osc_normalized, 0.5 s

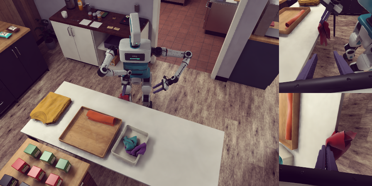R 356 -122 69, 56 -20 -81, -76 26 -59, 3. L 332 214 138, 4 -77 -64, -100 -5 0, 57. Base. Camera 1691 130 1721, -64 -4 -77, -5 100 -1

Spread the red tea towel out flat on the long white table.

[0.127, -0.046, -0.102, 0.047, 0.163, -0.001, 1.00, 0.000, 0.000, 0.000, 0.000, 0.000, 0.000, 0.11, 0.000, 0.000, 0.000]
